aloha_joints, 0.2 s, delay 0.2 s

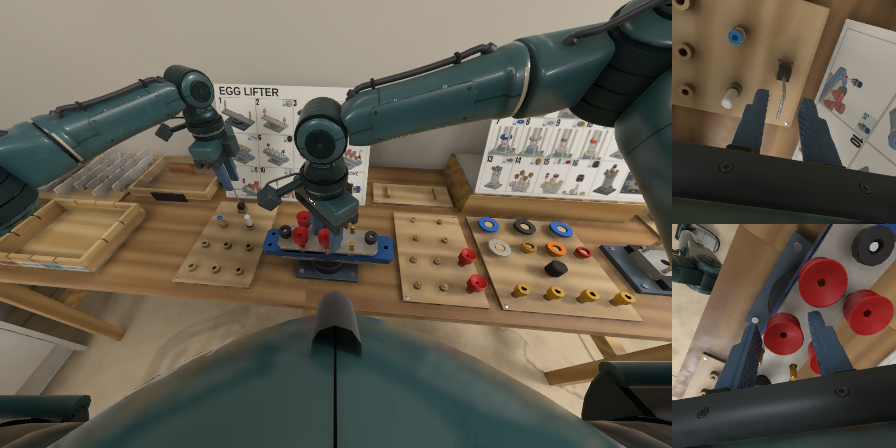R joints 109 12 -106 104 106 -73 138, 372 18 116, 0 1 -100, 77 64 0, 43. L joints 87 40 -83 75 86 -94 -60, 557 261 107, 0 0 -100, 100 -7 0, 29. Torso joints 318. Base. Head 0 49. Camera 107 0 455, 66 0 -75, 0 -100 0
[1.513, 0.705, -1.444, 1.317, 1.503, -1.644, -1.039, 0.26, 1.908, 0.204, -1.857, 1.821, 1.855, -1.280, 2.408, 0.39, 0.318, 0.000, 0.000, 0.000, -0.002, 0.850]

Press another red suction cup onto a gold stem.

[1.514, 0.704, -1.444, 1.317, 1.503, -1.645, -1.038, 0.26, 1.984, 0.344, -1.849, 1.908, 1.908, -1.317, 2.401, 0.39, 0.318, 0.000, 0.000, 0.000, -0.002, 0.850]
